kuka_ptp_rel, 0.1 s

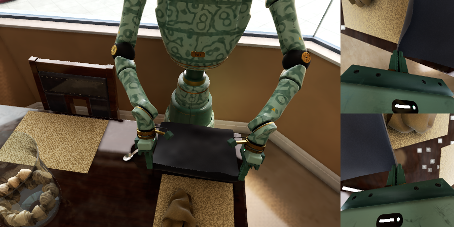R joints 39 14 -47 62 44 -64 -39, 579 -143 864, 46 13 -88, 89 -2 46, 2. L joints 48 26 -68 61 61 -52 -43, 582 200 860, 44 -15 -89, -90 2 -44, 2. Torso joints 467. Camera 1027 -29 1670, -66 -6 -75, -11 99 2

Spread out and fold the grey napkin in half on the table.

R: PTP_REL {A1 0.10, A2 -0.12, A3 -0.07, A4 -0.47, A5 -0.29, A6 0.64, A7 -0.21}
R: GRIP(0.4)
L: PTP_REL {A1 0.05, A2 -0.29, A3 -0.01, A4 -0.62, A5 -0.21, A6 0.49, A7 -0.39}
L: GRIP(0.0)
